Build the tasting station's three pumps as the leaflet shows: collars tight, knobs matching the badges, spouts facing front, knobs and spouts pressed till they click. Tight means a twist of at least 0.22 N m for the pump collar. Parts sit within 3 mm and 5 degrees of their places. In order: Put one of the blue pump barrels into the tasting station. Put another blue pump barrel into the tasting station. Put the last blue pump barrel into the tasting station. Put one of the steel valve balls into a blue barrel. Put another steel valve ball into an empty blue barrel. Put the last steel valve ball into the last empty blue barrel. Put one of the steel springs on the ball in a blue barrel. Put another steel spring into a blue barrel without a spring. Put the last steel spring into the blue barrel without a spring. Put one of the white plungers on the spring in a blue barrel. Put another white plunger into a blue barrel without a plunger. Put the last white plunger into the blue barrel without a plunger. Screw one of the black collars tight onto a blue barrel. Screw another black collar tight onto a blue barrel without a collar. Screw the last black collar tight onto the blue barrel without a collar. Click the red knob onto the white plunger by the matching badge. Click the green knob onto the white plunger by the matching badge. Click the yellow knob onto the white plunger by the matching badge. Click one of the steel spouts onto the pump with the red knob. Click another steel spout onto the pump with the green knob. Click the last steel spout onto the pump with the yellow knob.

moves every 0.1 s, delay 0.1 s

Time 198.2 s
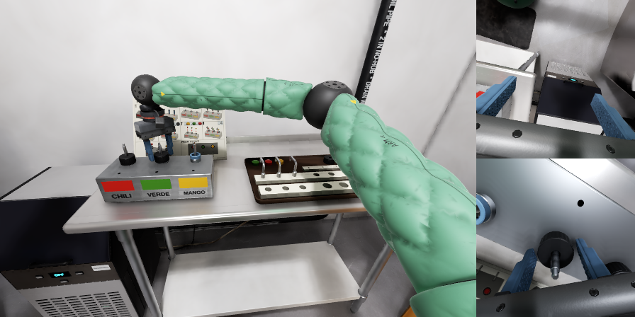C528 R430572393500600499432499427058e553522365 L359537317500600499401500489110e314503201 E494527

hold
hold
R502499499500503500500
R502499499500523500497e494495498
R502499499500544500500
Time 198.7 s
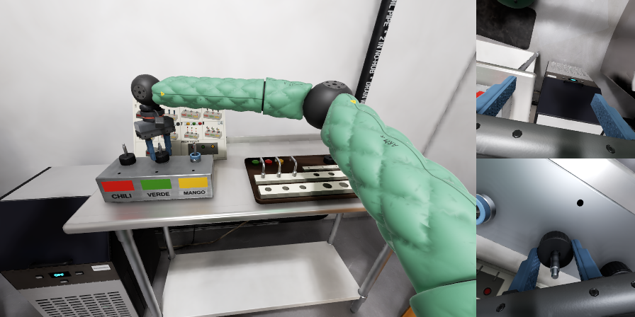C528 R430572393500600499431499428046e553521365 L359537317500600499401500489110e314503201 E494527

R502499498500553500500
R502499499500555500500
R501499499500555500500e491488496
R501499498500555500500
R501499498500554500500
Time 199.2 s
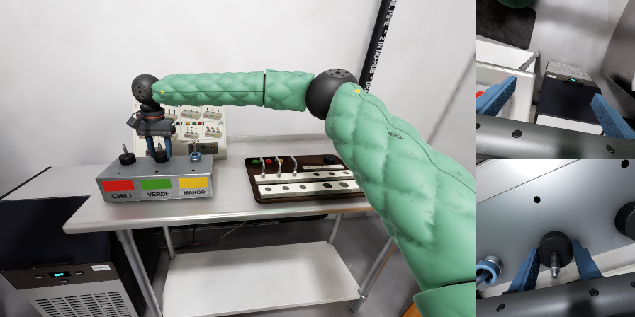C528 R429572392499600499401499514046e553514363 L359537318500600499401500489110e314503201 E494527

R501499498500554500500e490488495
R501499499500554499500
R501499499500553499500
R501499499500555500500e489485493
R501499499500554500500
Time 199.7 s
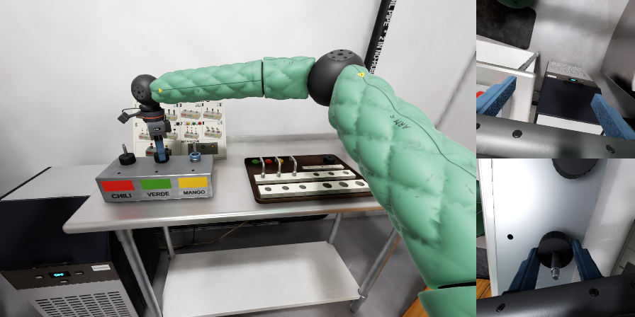C528 R428572392499600500471500596046e551503359 L359536318500600499401500489110e314503201 E494527

R501499499501555500500
R501499499501554500500e486484492
R501499499500554500500
R501499499500555500500
R501499499500554499500e483484489
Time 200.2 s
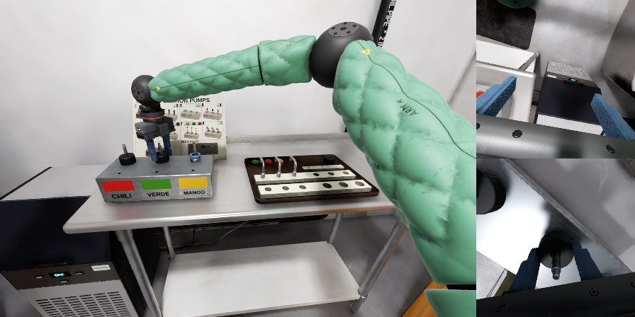C528 R428572393499600501568500573046e547492353 L359537318500600499401500489110e314503201 E494527

R501499499500555499500
R501499499500555500500
R501499500500554500500e480482486
R501499500500554499500
R501499500501555499500
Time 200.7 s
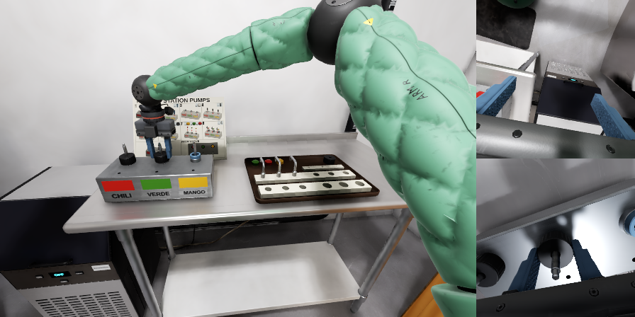C528 R428572394500600500598500478046e541480345 L359537318500600499401500489110e314503201 E494527

R501499500501555499500
R501499500500554500500
R501499500500554500500
R502499500500551499500
R501498499500532499500
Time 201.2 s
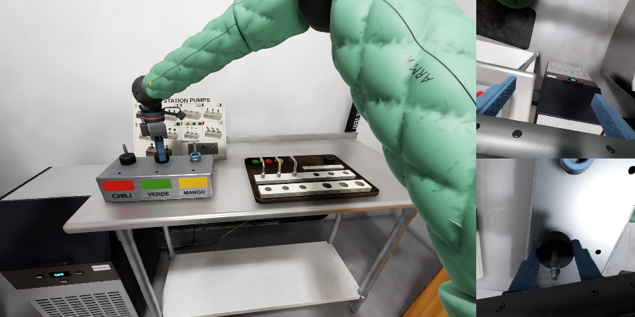C528 R429573394500600499541499409046e533471337 L359537318500600499401500489110e314503201 E494527

hold
R502498499501501500500
hold
R502498499500500500500
hold
R501498499501500500512
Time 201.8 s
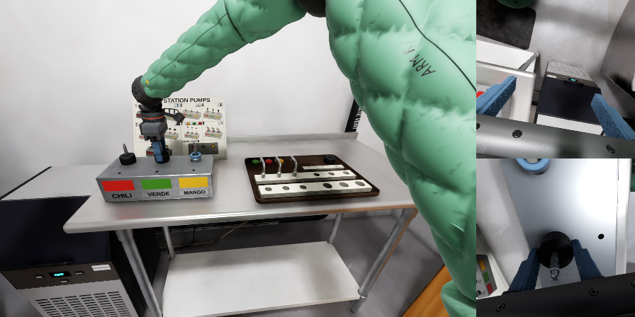C528 R430573394501600499513499401046e530468333 L359537318500600499401500489110e315502201 E494527

hold
hold
hold
R501499499500496500500
R501499499500477500500e501514513
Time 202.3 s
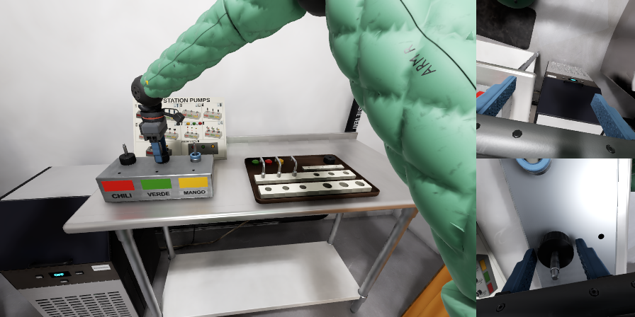C528 R430572394501600500513500401058e530467332 L359537318500600499401500489110e315503201 E494527

R502499499500458500500
R502499499500449500500
R502499500500448500500
R501498499500447500500
R501498499500447500500e508527521
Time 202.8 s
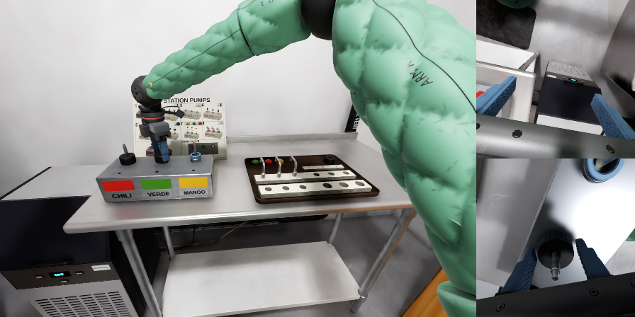C528 R429573394501600500576499435058e538475341 L359537318500600499401500489110e314503201 E494527

R501498498500447500500
R501499498500448500500
R501499499500448500500e504527517
R502499500500449500500
R501499499500449500500
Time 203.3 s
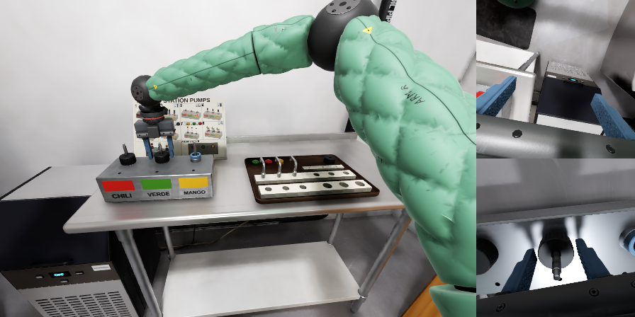C528 R428572394501600501595499531058e545487350 L359537318500600499401500489110e314503201 E494527

R501499499499448500500e501526514
R501498499499447500500
R501498499500448501500
R501499499500448501500e499523511
R502499499500447500500
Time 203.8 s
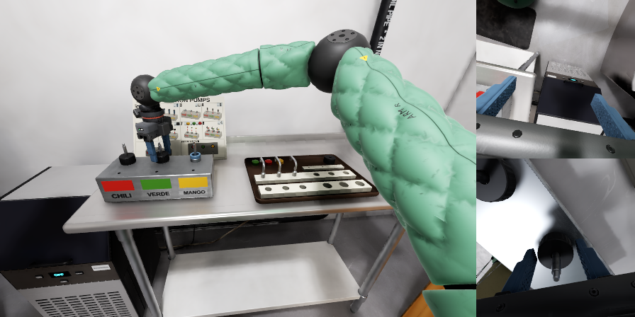C528 R428572393500600501525499597058e550499357 L359537318500600499401500489110e314503201 E494527

R501498498500448500500
R501499499500448500500
R501499499500448500500e496521508
R501499499500448500500
R501498499500448500500
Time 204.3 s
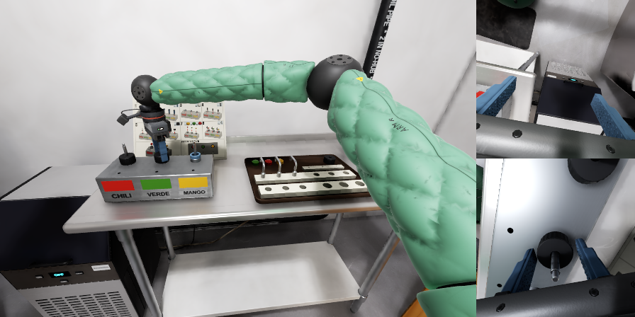C528 R429572392499600500431500573058e552509361 L359537318500600499401500489110e314503201 E494527

R502499498500448500500e495518506
R501499498500447500500
R501498499500448500500
R501498499500448500500e494516505
R502499499500447500500
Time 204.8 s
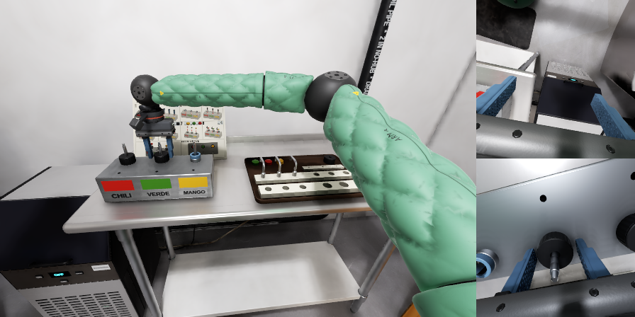C528 R430572392500600499402500481058e553517364 L359536317500600499401500489110e314503201 E494527

R502498499500448500500
R501499499500451500500
R501499499500470500500e493509502
R501498499500490500500
R501498499
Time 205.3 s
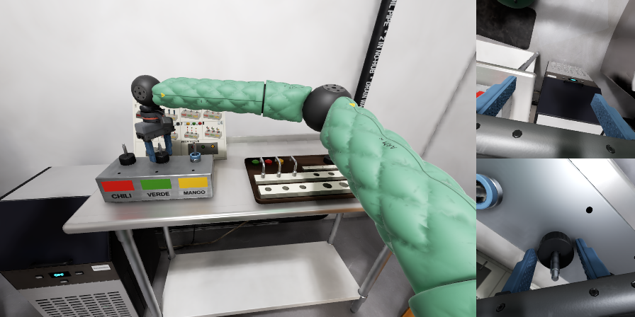C528 R430573393501600499452499412058e553523366 L359537317500600499401500489110e314503201 E494527

R501498498500500500500
R501499499500500500486
hold
hold
R502498499500500500496
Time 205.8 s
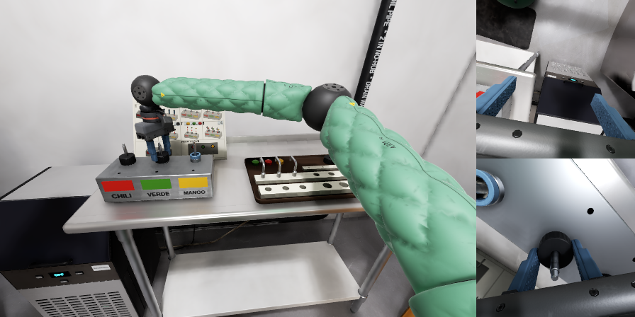C528 R430573393501600499452499412046e553523366 L359537318500600499401500489110e314503201 E494527

R502498499500504500500
R502498499500523500500
R501498499500544500500
R501499499500553500500e493491497
R501499499500553500500
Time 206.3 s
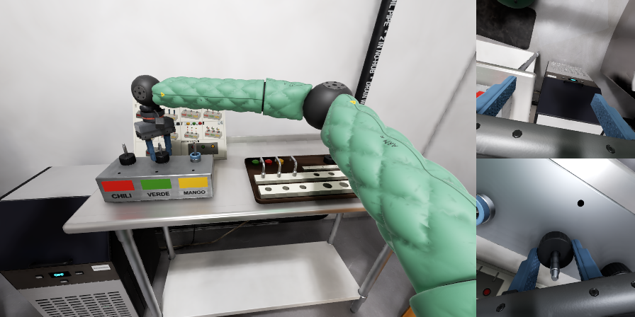C528 R430573393500600499418499442046e553520365 L359537317500600499401500489110e314503201 E494527

R501499499500554500500
R501499499500554500500e493489496
R501499499500553500500
R501499499501553500500
R501499499501554500500e491487495
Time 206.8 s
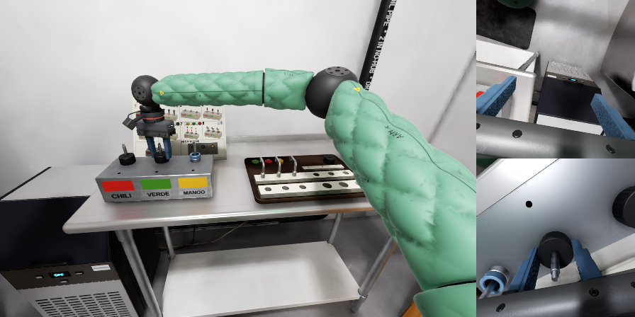C528 R429573392499600499405499531046e552513363 L359537318500600499401500489110e314503201 E494527

R501499499500555500500
R501499499500555500500
R501499499500554500500e489486494
R501499499500555500500
R501499499500555500500
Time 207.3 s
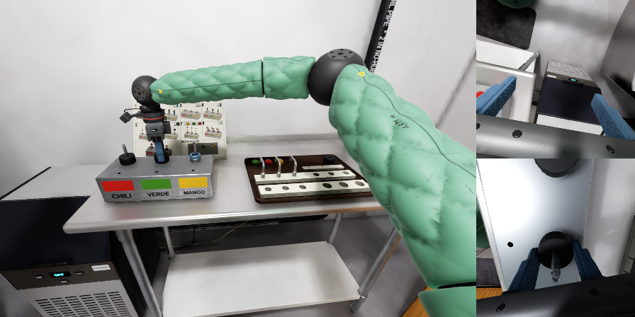C528 R428573392499600500478500598046e551504359 L359537318500600499401500489110e314503201 E494527

R501498499501554499500e487485492
R501498499501554499500
R501498499500553500500e486484490
R501498499500553500500
R501498499501553500500
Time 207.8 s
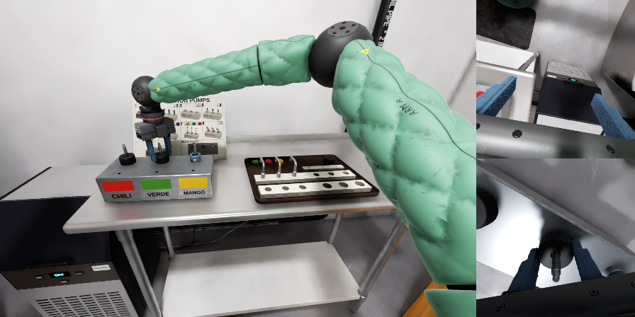C528 R428573393500600500581500559046e547491353 L359536318500600499401500489110e314503201 E494527

R501498499501553499500
R501498499500555499500e480481486
R501498499500554500500
R501498499500553499500
R501498499500554499500
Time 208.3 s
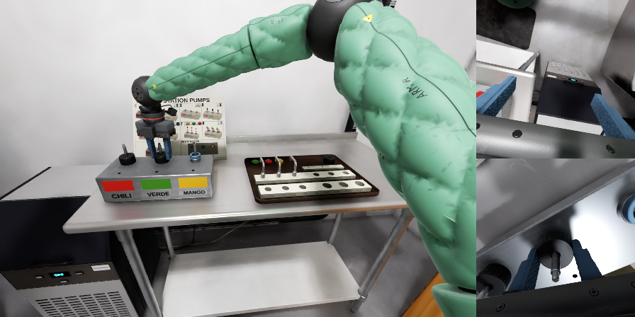C528 R428573394500600500596500471046e542481346 L359537318500600499401500489110e314503201 E494527

R501498499500555500500
R501498499500551500500e474485483
R501498499500531499500
R501498499501511499500
hold
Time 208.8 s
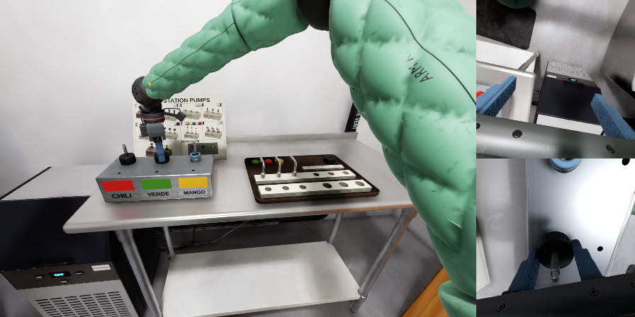C528 R429573394501600499538499407046e533471337 L359537318500600499401500489110e314503201 E494527

hold
R502498499500499501514
R501498499500499501512
hold
hold
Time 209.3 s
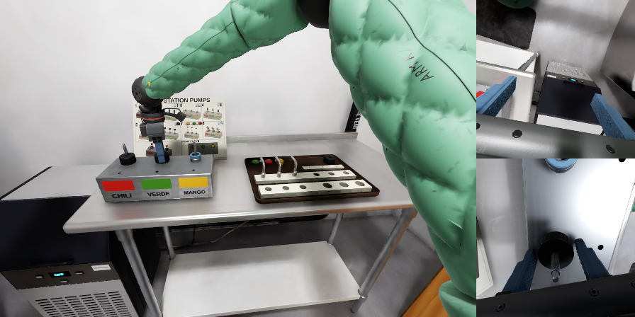C528 R429573394501600499536499407060e533471336 L359537318500600499401500489110e315503201 E494527

R502498499500496500500
R502498499500479500500
R501498499500461500500
R501499500500453500500
R502499500500451500500
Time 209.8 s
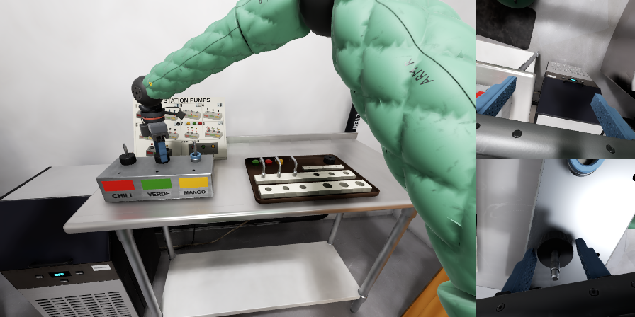C528 R429573394501600500563499423058e537474340 L359537318500600499401500489110e315503201 E494527

R502499499500452500500
R501499498500451501500e506525518
R501499498500452501500
R502498499500451500500
R501499499500451500500
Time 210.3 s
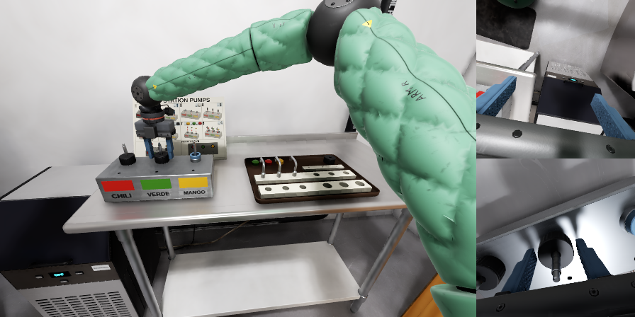C528 R428573394501600501600499505058e544485349 L359537318500600499401500489110e314503201 E494527

R501499499500452500500e501525514
R502499499500451500500
R502498499500451501500e500523512
R501498499500451501500
R501499498500452500500
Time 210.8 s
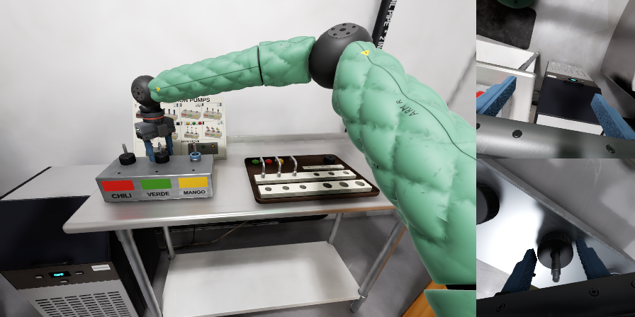C528 R428573393500600501554499584058e549496355 L359536318500600499401500489110e314503201 E494527

R501499499500452500500
R501499499500452500500e496520509
R501499499500452500500
R501498499500452500500
R501499499500451500500e496520507
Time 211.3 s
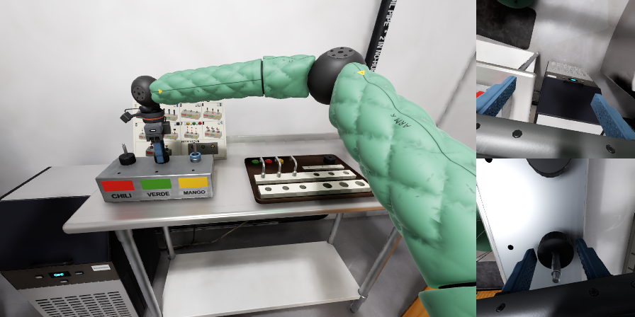C528 R428573392499600500465500594058e551506360 L359537318500600499401500489110e314503201 E494527

R501498499500456500500
R501498499500471500500
hold
hold
hold
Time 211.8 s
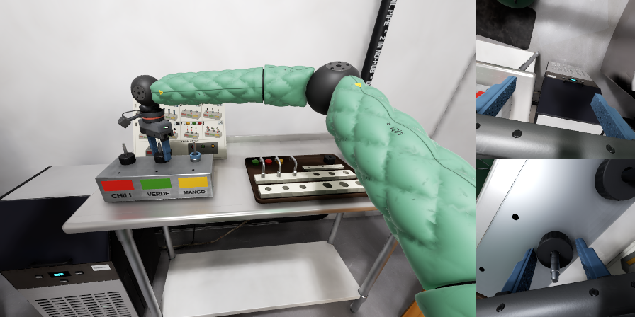C528 R429573392499600500417500555058e552511362 L359536317500600499401500489110e314503201 E494527

R501499498500500500485
hold
hold
hold
R501498500500511501500
R501498500500531501497e492494498
